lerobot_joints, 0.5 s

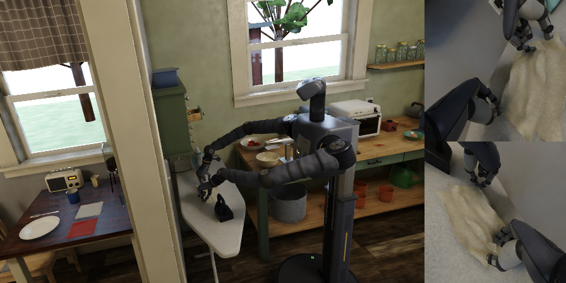R joints 67 58 -83 73 90 -50 -18, 586 -390 903, -18 -10 -98, 85 49 -20, 14, tips 15 26 124, 15 67 125, 7 43 75, -10 40 66, -22 39 59. L joints 68 -16 -91 43 34 -44 42, 636 -204 907, 22 6 -97, -80 59 -14, 0, tips 15 -40 123, 16 -54 125, 6 -44 68, -10 -42 60, -22 -40 54. Torso joints 774. Camera 763 1162 1794, -14 -92 -36, -98 19 -10
{"right_j1.pos": 67.2, "right_j2.pos": 58.2, "right_j3.pos": -83.4, "right_j4.pos": 73.2, "right_j5.pos": 90.4, "right_j6.pos": -49.9, "right_j7.pos": -18.5, "right_grip.pos": 14, "right_thumb_x.pos": 15.3, "right_thumb_y.pos": 26.4, "right_thumb_z.pos": 124.4, "right_index_x.pos": 14.9, "right_index_y.pos": 67.2, "right_index_z.pos": 125.2, "right_middle_x.pos": 6.7, "right_middle_y.pos": 43.3, "right_middle_z.pos": 74.7, "right_ring_x.pos": -10.2, "right_ring_y.pos": 40.1, "right_ring_z.pos": 65.8, "right_little_x.pos": -21.6, "right_little_y.pos": 39.2, "right_little_z.pos": 59.2, "left_j1.pos": 67.7, "left_j2.pos": -15.9, "left_j3.pos": -91.3, "left_j4.pos": 43.3, "left_j5.pos": 34.1, "left_j6.pos": -44.4, "left_j7.pos": 41.8, "left_grip.pos": 0, "left_thumb_x.pos": 15.4, "left_thumb_y.pos": -39.5, "left_thumb_z.pos": 123.3, "left_index_x.pos": 16.3, "left_index_y.pos": -54.1, "left_index_z.pos": 125.0, "left_middle_x.pos": 6.0, "left_middle_y.pos": -43.5, "left_middle_z.pos": 67.6, "left_ring_x.pos": -10.0, "left_ring_y.pos": -41.7, "left_ring_z.pos": 59.8, "left_little_x.pos": -21.8, "left_little_y.pos": -40.0, "left_little_z.pos": 54.3, "t1.pos": 773.7}

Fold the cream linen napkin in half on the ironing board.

{"right_j1.pos": 67.2, "right_j2.pos": 57.9, "right_j3.pos": -83.4, "right_j4.pos": 72.7, "right_j5.pos": 90.6, "right_j6.pos": -50.0, "right_j7.pos": -18.7, "right_grip.pos": 6, "right_thumb_x.pos": 15.3, "right_thumb_y.pos": 31.9, "right_thumb_z.pos": 124.4, "right_index_x.pos": 15.9, "right_index_y.pos": 61.6, "right_index_z.pos": 125.3, "right_middle_x.pos": 6.6, "right_middle_y.pos": 43.3, "right_middle_z.pos": 74.8, "right_ring_x.pos": -10.3, "right_ring_y.pos": 40.0, "right_ring_z.pos": 65.8, "right_little_x.pos": -21.0, "right_little_y.pos": 39.1, "right_little_z.pos": 58.7, "left_j1.pos": 67.7, "left_j2.pos": -16.0, "left_j3.pos": -91.3, "left_j4.pos": 43.3, "left_j5.pos": 34.1, "left_j6.pos": -44.4, "left_j7.pos": 41.7, "left_grip.pos": 0, "left_thumb_x.pos": 15.5, "left_thumb_y.pos": -41.0, "left_thumb_z.pos": 122.9, "left_index_x.pos": 16.5, "left_index_y.pos": -52.4, "left_index_z.pos": 124.4, "left_middle_x.pos": 5.9, "left_middle_y.pos": -43.5, "left_middle_z.pos": 67.7, "left_ring_x.pos": -10.0, "left_ring_y.pos": -41.8, "left_ring_z.pos": 59.8, "left_little_x.pos": -21.2, "left_little_y.pos": -40.2, "left_little_z.pos": 53.9, "t1.pos": 773.7}
